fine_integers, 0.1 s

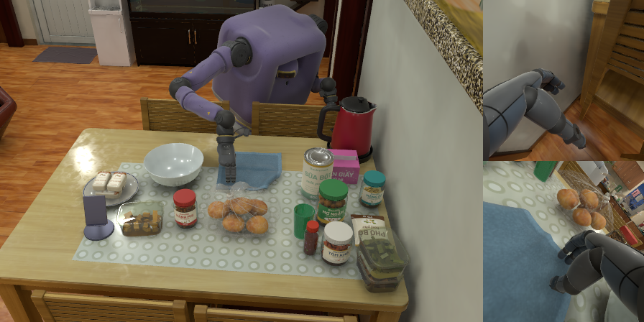R 534 -612 788, -1 -1 -100, 79 -62 0, 36, tips 17 15 106, 26 66 107, 7 66 107. L 418 81 665, 1 -54 -84, -92 -32 20, 83, tips 17 11 104, 26 -92 107, 7 -92 107. Camera 1559 -1418 1794, -62 52 -59, 64 77 0
53421,-61193,78782,28241,13719,-161,3561,1681,1488,10565,2632,6609,10699,718,6609,10699,41841,8135,66497,21908,-14626,4399,8260,1676,1077,10425,2632,-9180,10655,718,-9180,10655

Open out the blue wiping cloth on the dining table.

55792,-60011,80188,28566,13264,-236,3916,1622,1243,10563,2632,6773,10738,718,6773,10738,41835,8161,66506,21906,-14624,4402,8260,1675,1077,10425,2632,-9176,10656,718,-9176,10656
